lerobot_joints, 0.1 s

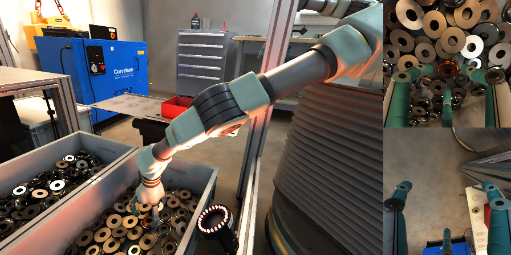R joints 109 11 -93 72 -112 119 111, 545 -29 751, 0 0 -100, 0 100 0, 142, tips 0 -82 147, 71 41 147, -71 41 147. L joints 27 63 -72 46 -95 45 -86, 310 663 229, 5 8 -100, 63 -78 -3, 63, tips 0 40 147, 34 -20 147, -34 -20 147. Torso joints 6. Camera -166 730 784, 83 -38 -41, -39 -92 5
{"right_j1.pos": 109.2, "right_j2.pos": 11.1, "right_j3.pos": -93.2, "right_j4.pos": 71.9, "right_j5.pos": -112.5, "right_j6.pos": 118.7, "right_j7.pos": 111.0, "right_grip.pos": 100, "right_thumb_x.pos": 0.0, "right_thumb_y.pos": -81.8, "right_thumb_z.pos": 146.7, "right_index_x.pos": 70.7, "right_index_y.pos": 40.8, "right_index_z.pos": 146.7, "right_middle_x.pos": -70.7, "right_middle_y.pos": 40.8, "right_middle_z.pos": 146.7, "left_j1.pos": 27.0, "left_j2.pos": 62.8, "left_j3.pos": -72.4, "left_j4.pos": 45.6, "left_j5.pos": -94.5, "left_j6.pos": 44.8, "left_j7.pos": -86.0, "left_grip.pos": 44, "left_thumb_x.pos": 0.0, "left_thumb_y.pos": 39.6, "left_thumb_z.pos": 146.8, "left_index_x.pos": 34.3, "left_index_y.pos": -19.7, "left_index_z.pos": 146.6, "left_middle_x.pos": -34.3, "left_middle_y.pos": -19.7, "left_middle_z.pos": 146.6, "t1.pos": 6.2}

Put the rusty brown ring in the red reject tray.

{"right_j1.pos": 109.2, "right_j2.pos": 11.2, "right_j3.pos": -93.2, "right_j4.pos": 72.0, "right_j5.pos": -112.5, "right_j6.pos": 118.7, "right_j7.pos": 111.1, "right_grip.pos": 100, "right_thumb_x.pos": 0.0, "right_thumb_y.pos": -81.8, "right_thumb_z.pos": 146.7, "right_index_x.pos": 70.7, "right_index_y.pos": 40.8, "right_index_z.pos": 146.8, "right_middle_x.pos": -70.7, "right_middle_y.pos": 40.8, "right_middle_z.pos": 146.8, "left_j1.pos": 26.7, "left_j2.pos": 56.6, "left_j3.pos": -70.4, "left_j4.pos": 34.3, "left_j5.pos": -90.8, "left_j6.pos": 45.1, "left_j7.pos": -94.6, "left_grip.pos": 44, "left_thumb_x.pos": 0.0, "left_thumb_y.pos": 39.6, "left_thumb_z.pos": 147.1, "left_index_x.pos": 34.6, "left_index_y.pos": -19.4, "left_index_z.pos": 147.1, "left_middle_x.pos": -34.5, "left_middle_y.pos": -19.4, "left_middle_z.pos": 147.1, "t1.pos": 6.2}
